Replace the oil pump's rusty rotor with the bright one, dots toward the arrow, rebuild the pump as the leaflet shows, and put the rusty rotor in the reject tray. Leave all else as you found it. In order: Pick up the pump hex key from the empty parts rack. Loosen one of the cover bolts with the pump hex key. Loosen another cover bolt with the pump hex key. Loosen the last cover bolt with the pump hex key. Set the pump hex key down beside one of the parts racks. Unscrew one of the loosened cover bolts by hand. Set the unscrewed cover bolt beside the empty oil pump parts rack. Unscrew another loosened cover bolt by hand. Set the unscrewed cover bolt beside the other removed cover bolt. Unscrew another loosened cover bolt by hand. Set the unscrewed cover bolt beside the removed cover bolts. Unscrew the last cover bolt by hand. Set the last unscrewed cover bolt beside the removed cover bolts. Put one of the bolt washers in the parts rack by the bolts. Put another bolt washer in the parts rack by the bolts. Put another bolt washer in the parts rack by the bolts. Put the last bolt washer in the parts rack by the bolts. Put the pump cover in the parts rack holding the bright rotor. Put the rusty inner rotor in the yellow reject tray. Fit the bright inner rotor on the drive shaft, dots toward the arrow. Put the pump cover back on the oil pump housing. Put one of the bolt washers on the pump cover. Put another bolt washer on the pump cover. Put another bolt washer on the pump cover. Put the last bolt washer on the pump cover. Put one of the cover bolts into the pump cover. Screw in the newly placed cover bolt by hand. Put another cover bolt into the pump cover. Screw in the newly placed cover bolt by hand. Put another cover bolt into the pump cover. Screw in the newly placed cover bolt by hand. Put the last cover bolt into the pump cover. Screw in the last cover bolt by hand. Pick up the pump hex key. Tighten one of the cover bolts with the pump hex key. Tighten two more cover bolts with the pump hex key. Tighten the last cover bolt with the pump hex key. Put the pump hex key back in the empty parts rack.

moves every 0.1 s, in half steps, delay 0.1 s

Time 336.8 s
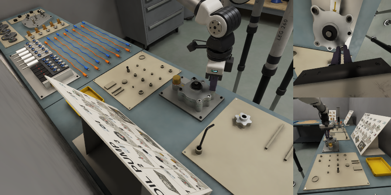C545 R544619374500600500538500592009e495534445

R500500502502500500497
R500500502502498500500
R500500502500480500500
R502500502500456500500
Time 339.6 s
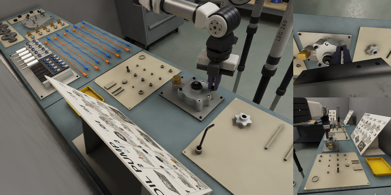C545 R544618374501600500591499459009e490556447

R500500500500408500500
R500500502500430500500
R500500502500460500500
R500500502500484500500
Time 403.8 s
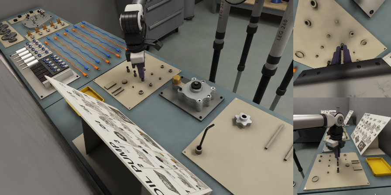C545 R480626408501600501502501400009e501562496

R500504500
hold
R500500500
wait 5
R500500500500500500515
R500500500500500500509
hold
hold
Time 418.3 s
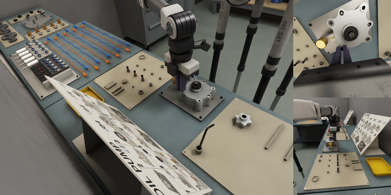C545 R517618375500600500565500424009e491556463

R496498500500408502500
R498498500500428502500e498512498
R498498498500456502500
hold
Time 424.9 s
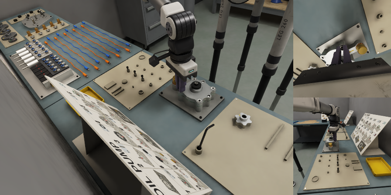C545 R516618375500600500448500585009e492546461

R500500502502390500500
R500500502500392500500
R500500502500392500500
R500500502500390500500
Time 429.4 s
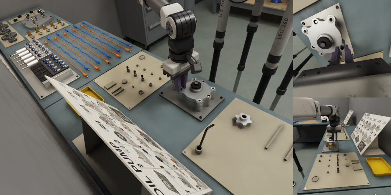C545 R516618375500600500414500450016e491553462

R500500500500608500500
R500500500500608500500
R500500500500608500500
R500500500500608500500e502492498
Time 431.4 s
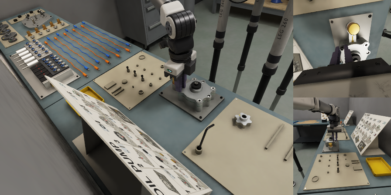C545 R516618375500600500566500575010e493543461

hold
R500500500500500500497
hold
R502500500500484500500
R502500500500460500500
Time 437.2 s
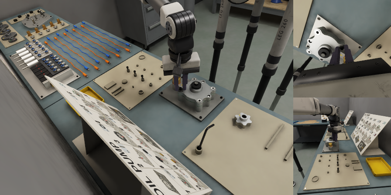C545 R516618375500600500400500509016e492549462

R500500500502606500500
R500500500500606500500
R500500500500608502500e504488500
R500500500500608500500
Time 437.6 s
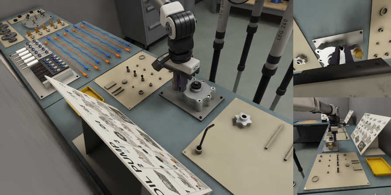C545 R516618376500600500437500578016e492545461

R500500500500608500500
R498498500500608500500
R502500500500608500500
R502500500500602500500
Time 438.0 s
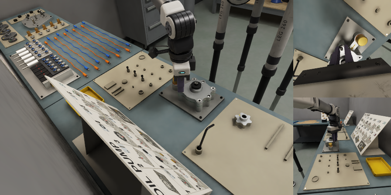C545 R516618376500600500514500599016e493541461

R500500500500584500500
R500500500500562500500
R500500500500534500500
hold
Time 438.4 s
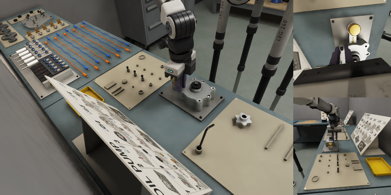C545 R516618376500600500565500576016e495537461

hold
R500500500500500500494
hold
hold
hold
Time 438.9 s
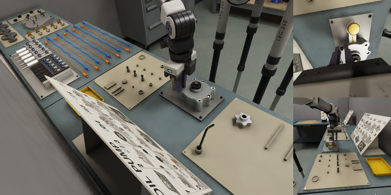C545 R516618376500600500566500575011e495537460

R500500500500500500497
hold
R500500500500498500497
R500500500502484500500
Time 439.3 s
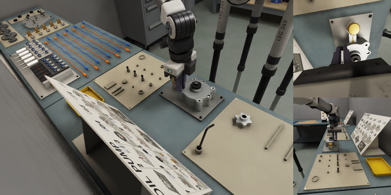C545 R516618376500600500566500575009e495537460

R500500500502460500500
R500500500500432500500
R502500500500410498500e492528506
R502500502500398500500
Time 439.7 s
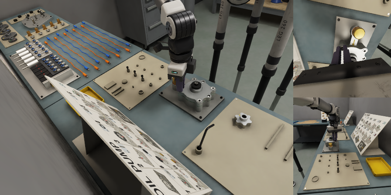C545 R516618375500600500534500594009e494538460

R502500502500392500500
R502500502500392500500
R502500502500392498500
R502500502500392500500
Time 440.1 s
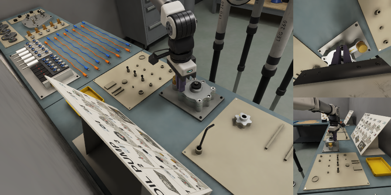C545 R516618375500600500456500590009e493543461

R502500502500392500500
R502500502502392500500
R502500502502392500500
R500500502500392500500
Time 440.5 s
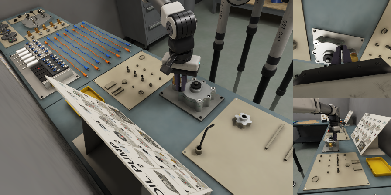C545 R516618375500600500404500529009e492547461

R500500502500392500500
R500500502502392500500
R500500502502394500500
R500500502500394500500
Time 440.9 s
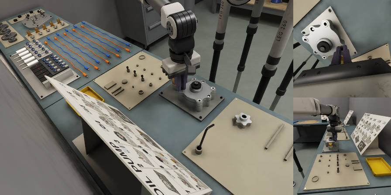C545 R516618375500600500413500451009e492550462

R500500502500392500500e496522504
R500500502500392500500
R498500502500392500500
R498500502502392500500
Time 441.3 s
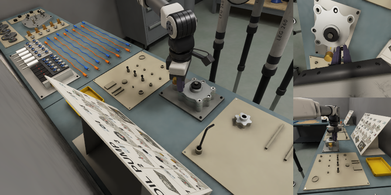C545 R516618375500600499476499403009e491554462

R498500502502392500500
R498500502500392500500
R498500500500394500500
R498500500500394500500
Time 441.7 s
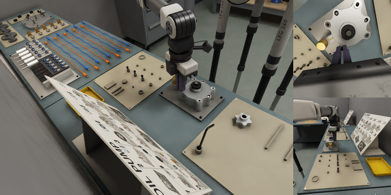C545 R516618375500600500554500416009e491556462

R498500500500392500500
R498500500500404502500e500514500
R498500500500424502500
R500498500500452500500
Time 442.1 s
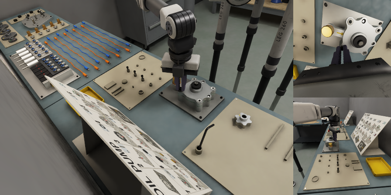C545 R516618376500600500597500475009e491559462

hold
hold
R500502500500500500500
R500500500
R500498500
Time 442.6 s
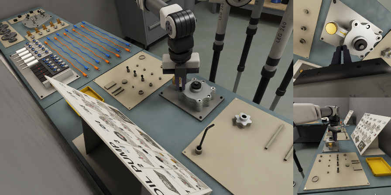C545 R516618375500600500599500489009e491560462

R500494500
R500492500
R500490500
R500490500
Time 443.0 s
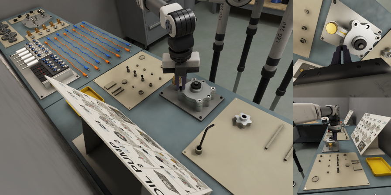C545 R516617376500600500599500489009e491559462

R500490500
R500488500
R500488500
R500488500
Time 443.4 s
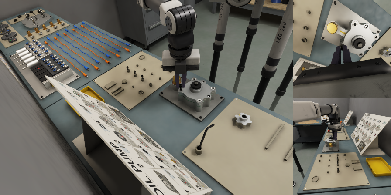C545 R516614376500600500599500489009e491558462

R500490500
R500490500
R500490500
hold
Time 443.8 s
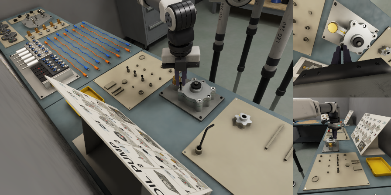C545 R516612376500600500599500489009e491557462

hold
hold
R492498504500506500500e500490506
R486496509500514500500
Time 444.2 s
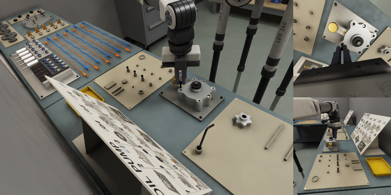C545 R516611376500600500599500489009e491556462

R481496515500522500500
R475500521500528500500
R473498521500530500500
R475500521500532500500
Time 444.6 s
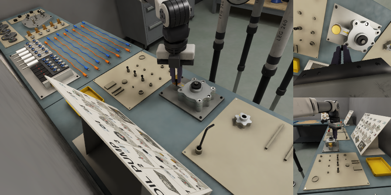C545 R512610379500600500597500474009e492555467

R477504521500532502500
R479506521500532502500
R479506521500532500500
R479504519500534500500
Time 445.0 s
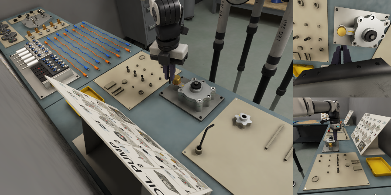C545 R507611383499600500587500451009e493554472

R479504519500534500500
R477504521500532500500
R475506521500532500500
R475506521500532500500
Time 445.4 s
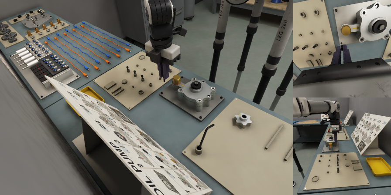C545 R502612387500600500572500431009e494554478

R477506521500532500500
R477506521500532500500
R477506521500532500500
R475504521500532500500
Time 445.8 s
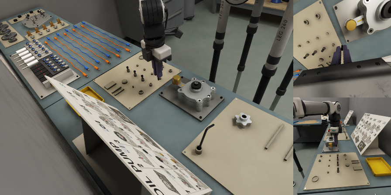C545 R497613392500600500553500415009e496554483

R477504521500534500500
R479506519500534500500
R479508519500532500500
R481510517500532500500
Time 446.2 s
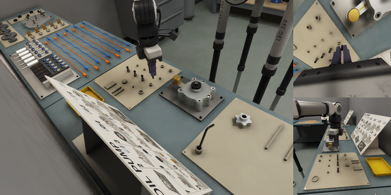C545 R492615396500600500530500405009e498554487

R488518512500530500500
R494524506500526500500
R498524500500518500500
R500518500500514500500
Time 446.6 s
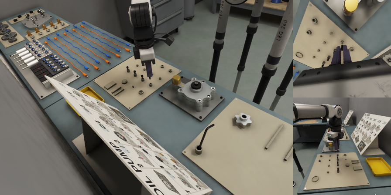C545 R489618399500600500508500400009e499555489

R500510500
hold
hold
hold
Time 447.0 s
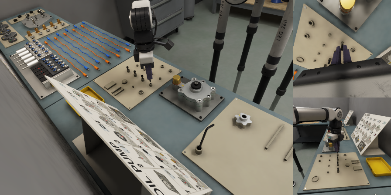C545 R489621399500600500502500400009e498556489

R500502500
R500506500
R500510498
R498510498
R498508500
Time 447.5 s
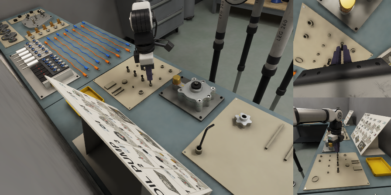C545 R489622399500600500502500400009e498557489

R500506500
R502506500
hold
R500504500
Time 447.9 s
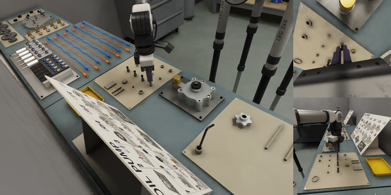C545 R489624399500600500502500400009e498557489

R500504500
R500504500
R500504500
R500504500
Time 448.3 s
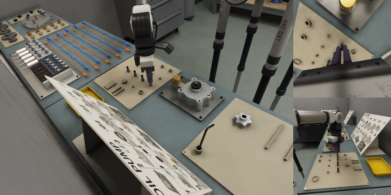C545 R489625399500600500502500400009e498558489

R500504500
R500504500
R500504500
R500504500
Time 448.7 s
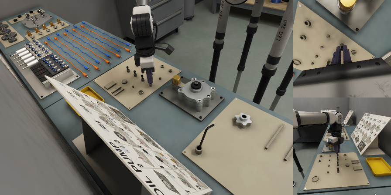C545 R489625399500600500502500400009e498558489

R500504500
R500504500
R500504500
R500504500
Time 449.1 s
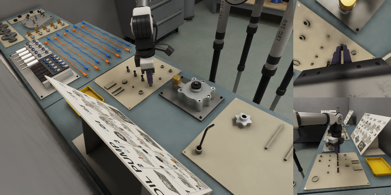C545 R489626399500600500502500400009e498559488

R500500500
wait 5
R500500500500500500512
hold
hold
hold
hold
